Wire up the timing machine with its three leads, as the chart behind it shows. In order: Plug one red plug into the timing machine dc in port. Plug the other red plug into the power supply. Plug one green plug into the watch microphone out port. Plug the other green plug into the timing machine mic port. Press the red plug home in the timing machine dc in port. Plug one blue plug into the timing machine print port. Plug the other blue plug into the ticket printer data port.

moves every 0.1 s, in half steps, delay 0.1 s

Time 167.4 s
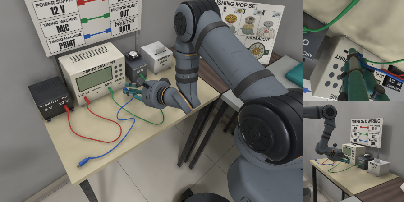C548 R483645398434547558515584449020e528553365

R492500512
R492500512
R492500512
R490500510
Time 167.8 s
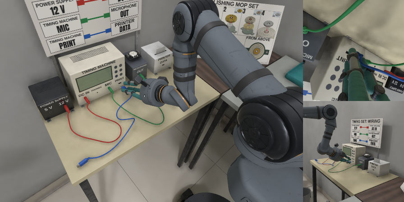C548 R481646400434547558515584448020e527552365

R493500508
R495500507
hold
hold
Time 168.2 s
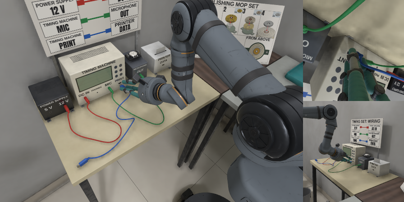C548 R480646402433547558515584448020e526552365

hold
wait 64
R500500500500502497500
R498500501503504495500
R497498500505504491500
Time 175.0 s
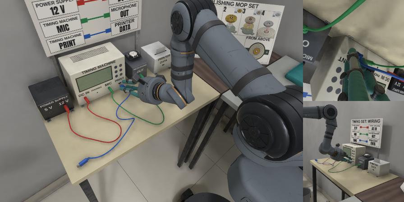C548 R480646402435548559515584449020e525552364

R494498499507506489500
R496498501505506491500
R497500502507506492500
R498498504507506492500
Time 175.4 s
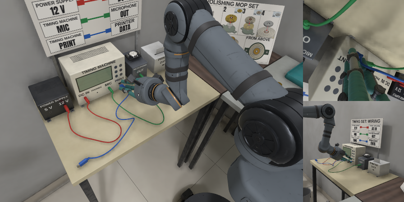C548 R479645402440549563519585452020e520550359

R498498504505504493500
R498498501502502496500
hold
hold
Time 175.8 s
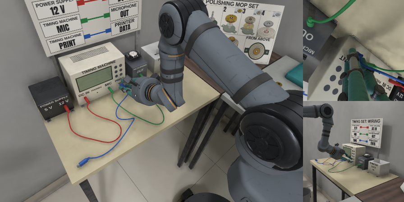C548 R478645403444550566521586454020e518549357

hold
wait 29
R498500501
R497502502
R497502505
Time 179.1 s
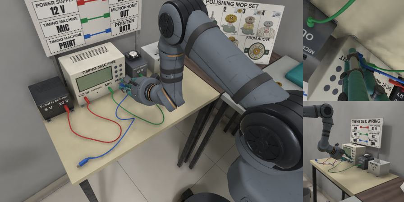C548 R478645403444549566521586454020e518550357

R497502505
R497502505
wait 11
R497500505
hold
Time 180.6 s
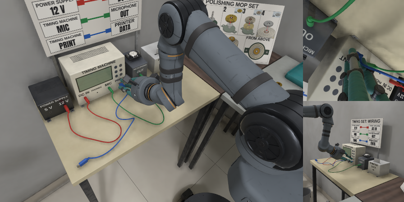C548 R478645403444550566521586454020e518550357

R495500507
R495500509
R493500511
R492500509
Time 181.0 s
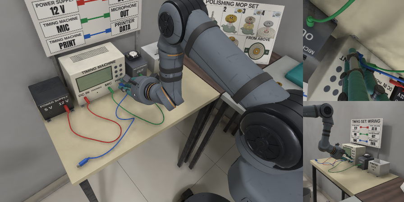C548 R478645403444550566522586453020e518549357

R492500512
R490500513
R490500513
R488500514503500500500
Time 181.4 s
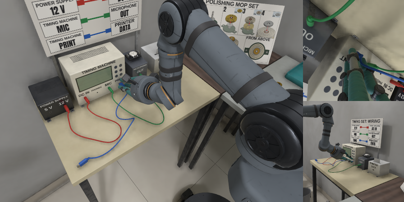C548 R478645404444550566522586453020e518549357

R490500513
R492500512
hold
hold
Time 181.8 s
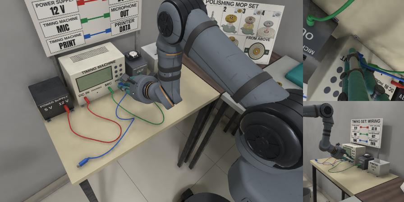C548 R477645404444550566522586453020e517549357

hold
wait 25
R490500513
R490500516
hold
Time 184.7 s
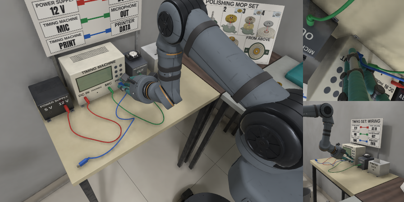C548 R477645404444551566522585453020e517549357

hold
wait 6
R492500512
R493500508
R498500504
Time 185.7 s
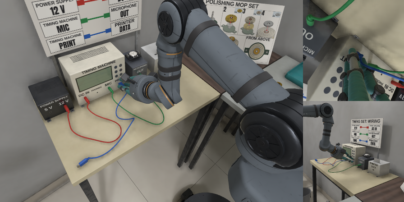C548 R477645404444550566522586453020e517549357

R498500501
R500500500
R502500499
hold
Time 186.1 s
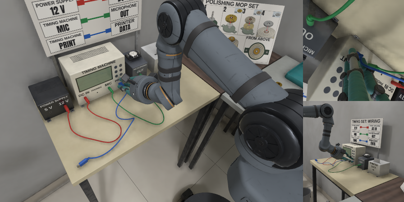C548 R477645404444550566522586454020e517550357

hold
hold
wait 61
R500500497500500500515
R500498497500500500505
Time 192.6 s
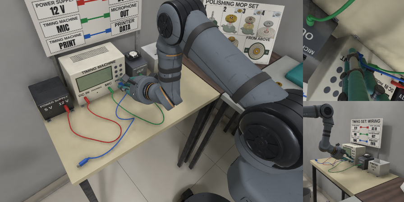C548 R477645404444549566522586454021e517550357

R500498500
hold
hold
hold
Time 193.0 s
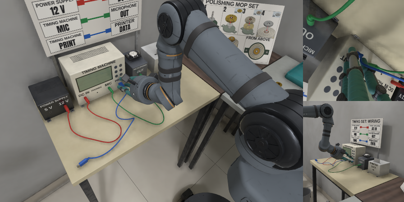C548 R477645404444549566522586454025e517550357

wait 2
R502496496
R504490492
R506486488
R509486485
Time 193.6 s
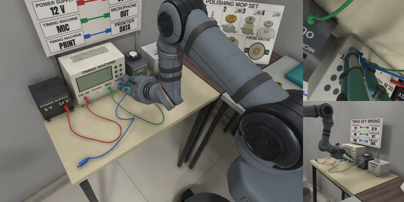C548 R478644403444549566522586454025e518548356

R509486485
R508484484
R505482481500494500500
R504482476500486500500
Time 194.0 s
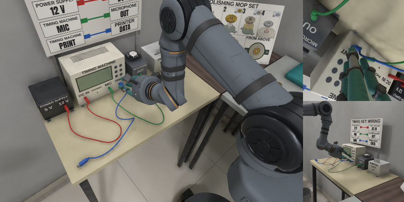C548 R479640399443549566522586454025e519544355

R503482472500482500500
R502482470503480500500
R499482467503478500500
R497482464500478500500
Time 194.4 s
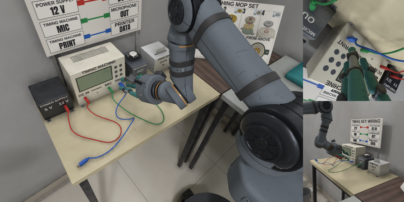C548 R480636393435549559528587459025e524541358

R496482463500478500500
R493484459503476500500
R492486458503474500500
R491490456501472502495
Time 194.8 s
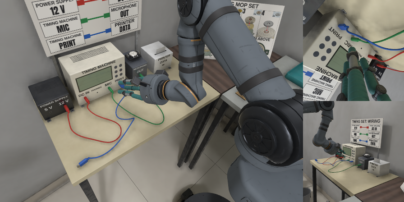C548 R479633385427549548535587465025e529539362

R489492455501472502500e527494509
R488494453503472500500
R486494447502470499500
R487494449500470500500e520490499
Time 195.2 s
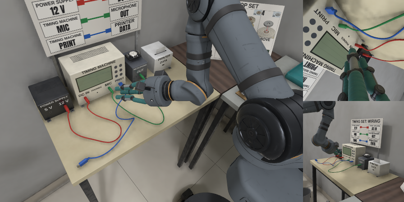C548 R477631374418548533541588474020e533538364

R487498452500470500500
R487498449503468500500
R484500448503468500500
R483504450502468499500
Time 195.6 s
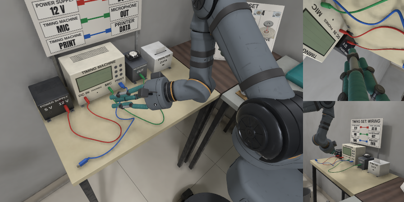C548 R474630363413547514546588485020e535537364

R483506447502468499500
R483504447503468500500
R483506450503470500500
R481510451502470499500
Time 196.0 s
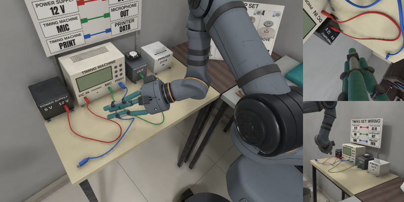C548 R471631352412548495548588498020e532538366

R480512452502470499500
R483512453502470499500
R484510454500470500500
R483510457501472502500
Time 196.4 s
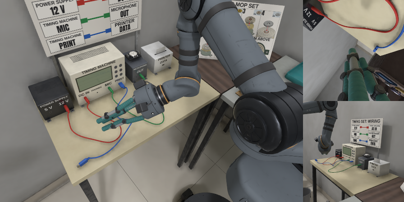C548 R467633342416548476547588510020e526539365

R486514460503472500500
R486518460502472499500
R487518464502474499500
R485518466503476500500
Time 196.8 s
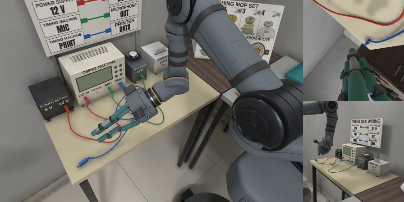C548 R464637333423549459544587521020e520542364

R486516470503478500500
R486516473502478499500
R487516477502480499500
R487518477502480499500
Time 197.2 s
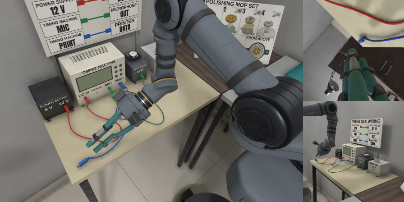C548 R461640326431549447540587529020e514545363

R488518479503482500500
R491516479503484500500
R492514483500490500500
R490514487
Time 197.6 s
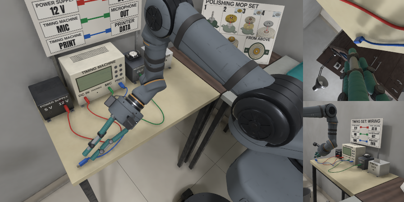C548 R459644322438550439536587535020e509549361

R491514492
R492512493
hold
R499502498
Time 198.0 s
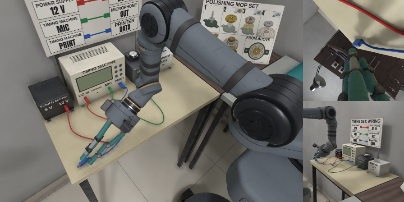C548 R457647320439550439535587535020e508551360

hold
hold
R499504498
R496506498
R496506498
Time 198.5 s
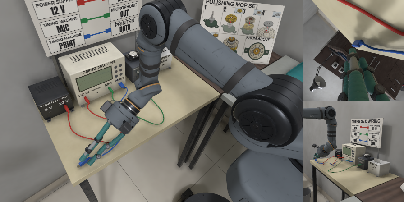C548 R457647320439550439536587535020e507552359

R498506497
R499506498
R500506500
R501506502
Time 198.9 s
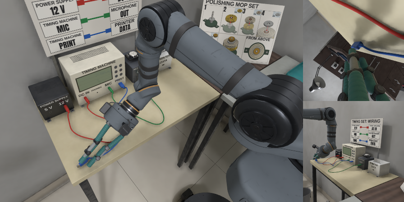C548 R456649319439550439535587535020e507553359

R501506502
R498504501502500499500
R495504504
R494504505
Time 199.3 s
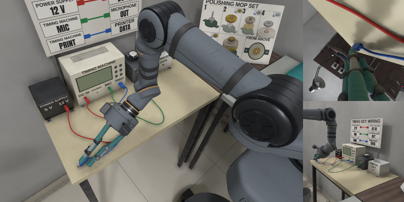C548 R456649320438550439535587536020e507554359

R493504508
R492502509
R491502507
R492504506
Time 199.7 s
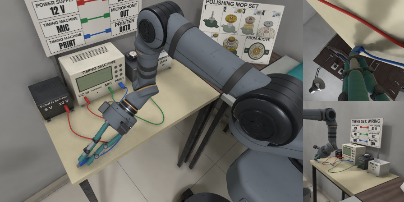C548 R454649321439550439535586536019e506554360

R492504506
R492506506
R494506505
R495506507
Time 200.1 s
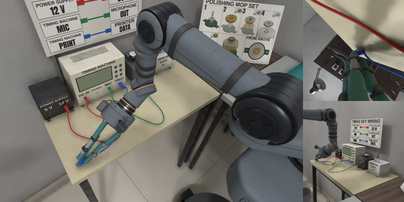C548 R453650323439550439535586536019e506555360

R495504507
R495504504
R495502504
R495502504
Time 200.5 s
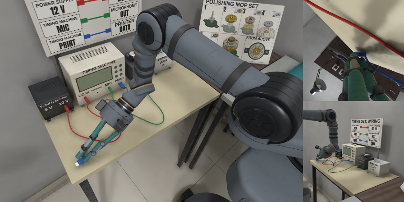C548 R452651324439550439535586536019e506556360

R495502504
R497500502
hold
hold
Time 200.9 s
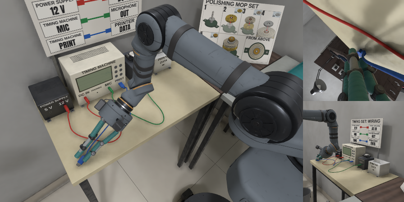C548 R451651325439550439536586536020e506556360

hold
R501502502500496500503
R503502500500492500500
R501502502500488500500
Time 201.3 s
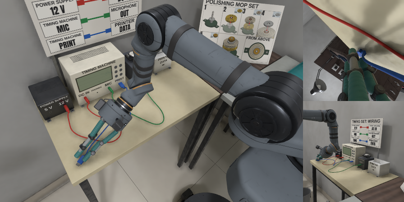C548 R451651325440550438535586536021e506557361

R501502502500484500500
R501502502500484500500
R501502502500484500500
R503502500500486500500
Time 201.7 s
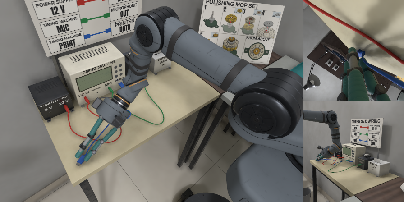C548 R451651325447550431531586540023e505559362

R503502500500490500500
R503504500
R502506499
R502506499
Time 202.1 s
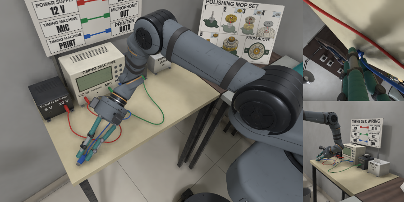C548 R452652325452550428528587541023e505561363

hold
R500504500
hold
hold
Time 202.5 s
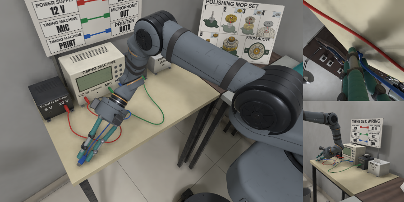C548 R452653325451550428528587541023e505561363

R500504500500494500500
R499504498500488500477
hold
hold
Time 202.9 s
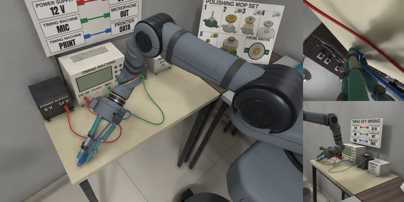C548 R452653325456550425525587543022e504563363

hold
hold
hold
hold
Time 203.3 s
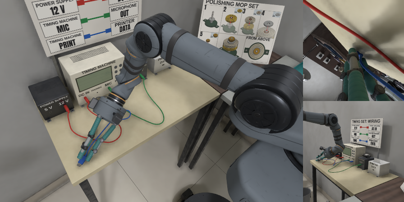C548 R452653325455550426526587543021e504563363

hold
hold
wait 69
R501496502
R502486503
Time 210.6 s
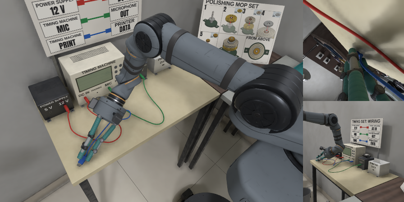C548 R452653325455550426526587543021e504562363

R505478506
R509474508
R512474511500506500500
R514472514500512500500
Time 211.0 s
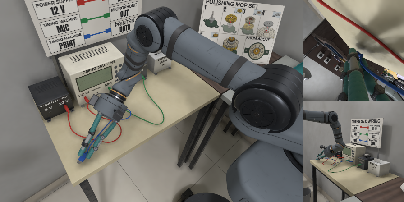C548 R454648327455550426526586543020e506556364

R520474515498516501500
R523474520497516500500
R527476524499518498500
R531476526500520500500e537468508
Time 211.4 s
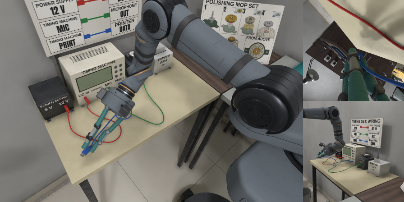C548 R458642331446550432531587539020e511548367

R534478527500520500500
R535478528499522498500
R539482533499524498500
R541482536498524501500
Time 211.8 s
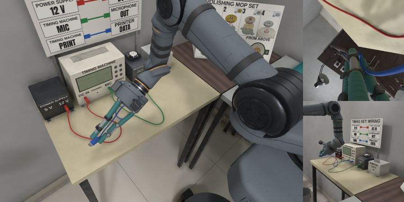C548 R465638337435550443538587533020e521542370

R544484536498524501500
R544486536499526498500
R547488539499526498500
R548488544500526500500
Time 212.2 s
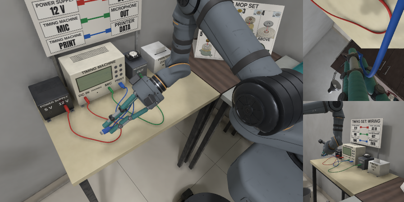C548 R475634345425550456543587525020e533538375

R550490547498528501500
R553492547498530501500
R552492546500530500500e571494512
R550492547499528498500
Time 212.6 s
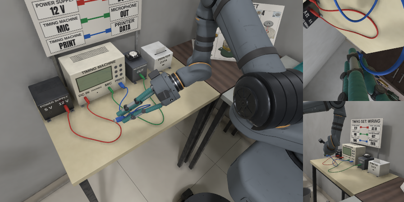C548 R486632355417549474547587514020e548537380

R550494547499528498500
R552496553500530500500
R552498553498532501500e571504502
R552502553497532500500
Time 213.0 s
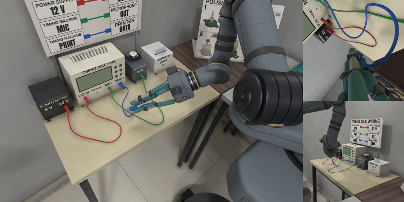C548 R497631366413549493549587503020e563537382

R552504553499530498500e560502485
R554504554500530500500
R552502553500530500500e553502486
R552502553499532498500e545498477
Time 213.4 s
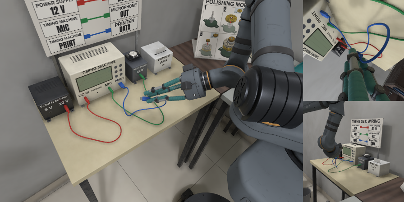C548 R508632378414549512548587491020e576538380

R551504554499530498500
R550506553500530500500
R550508553500530500500e527508486
R547510552500530500500
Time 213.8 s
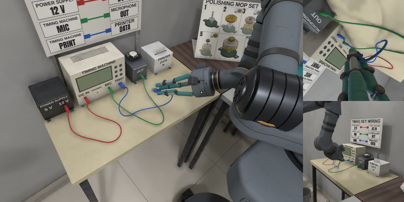C548 R519633390419549531545587480020e584538377

R543510550500528500500
R542512553500528500500
R541512557500526500500
R538512557499526498500
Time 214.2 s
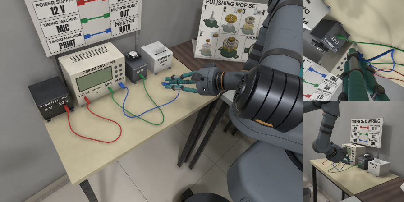C548 R528635401427549547540587471020e587541377

R532512553500526497500e486508498
R528514552502524499500
R523516551500524500500
R519516549500522500500
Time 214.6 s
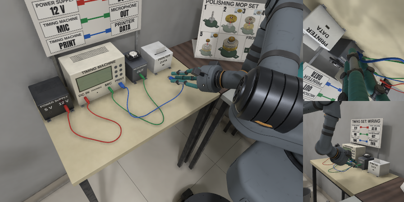C548 R535638413437550559534587464020e584543378

R512516547500520500500
R507516543500520500500
R500514541502518499500
R496512539502516499500
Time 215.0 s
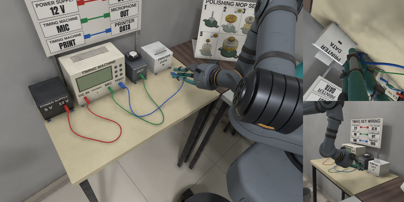C548 R537641423446550568528587459020e578546379

R489512534
R488512530
R486510527
R486508524
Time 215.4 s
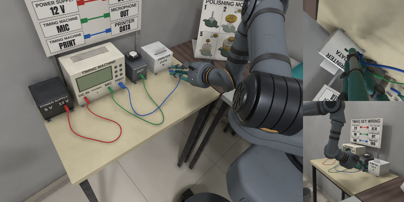C548 R535644431450550571526587458020e572548381

R486506521
R487504518
R490502516
R490500513
